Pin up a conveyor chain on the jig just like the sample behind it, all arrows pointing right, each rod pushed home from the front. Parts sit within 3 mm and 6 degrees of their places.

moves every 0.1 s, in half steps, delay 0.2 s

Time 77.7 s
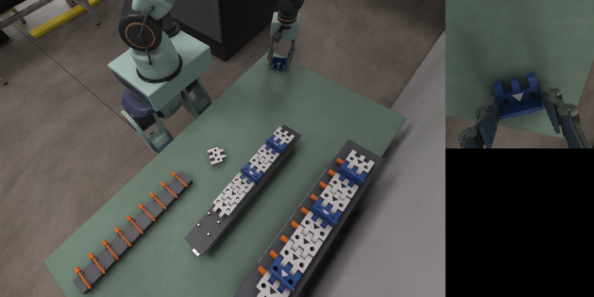C562 R542673441499600500403500523055e501533406

R495446486
R482434453500496500500
R470436420498490501500e440448440
R461452399498478501500e441456432
R456468388498464501500
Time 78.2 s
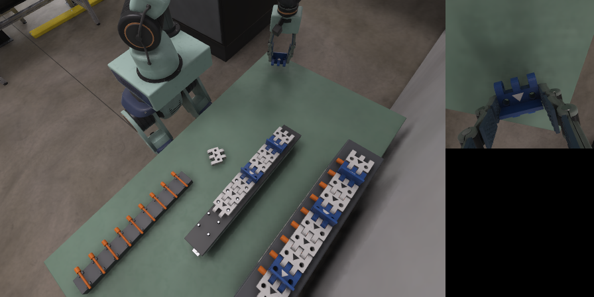C562 R540663436500600500402500522055e494526402

R456482388500450503500
R455486384500438503500
R454486382498432501500
R454486379498430501500
R461488379498430501500
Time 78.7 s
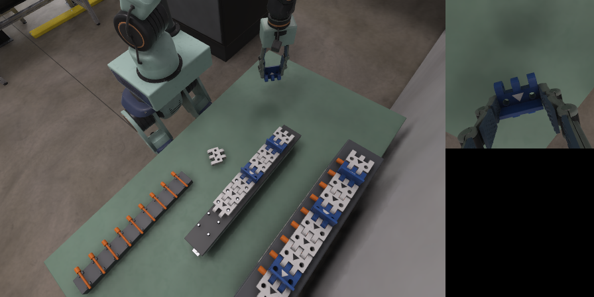C562 R528655407500600500401500484055e478516384

R470490380498430501500e450498440
R468490378498428501500e450502440
R465490381498428501500
R456490385498428501500
R448490391498430501500
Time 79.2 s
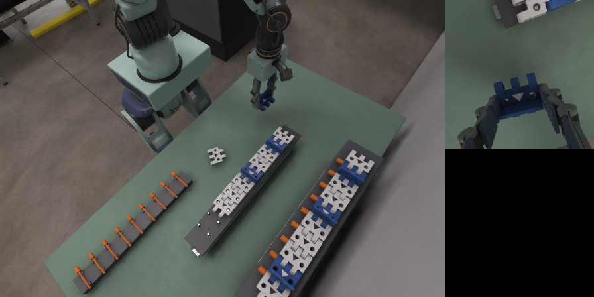C562 R518651374501600500432500426055e462514369

R443486395498430501500
R442482393498428501500e429506469
R441482389498430501500e426514461
R445484387500430500500
R448486384500428500500
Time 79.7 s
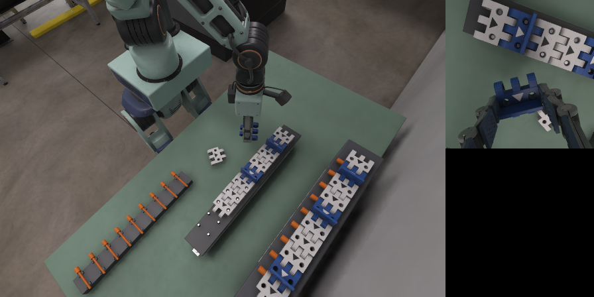C562 R503648344501600500494500400055e444515359

R452488386498432501500
R456488388497436500500
R457490387497442500500
R455492387498454501500e452546453
R455500391498470501500e463548455
